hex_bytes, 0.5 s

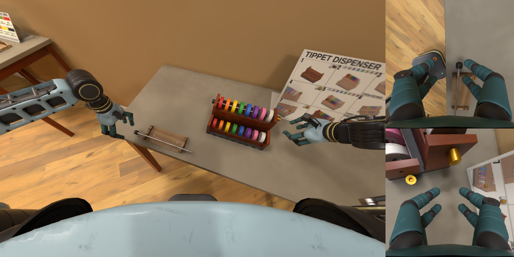R 418 458 276, -9 83 55, 58 -40 71, 34, tips 19 -25 131, 19 25 131, -19 25 131, -19 -25 131. L -291 456 282, 1 100 0, 35 0 94, 52, tips 19 34 131, 19 -34 131, -19 -34 131, -19 34 131. Base. Head 0 58. Camera 542, 0 85 53, 100 0 0

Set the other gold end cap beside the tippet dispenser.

7347828B78CE4F351DB35800800800800800800800800800800800800800800800800800800876800800800800800800800800800800800800800800800800800
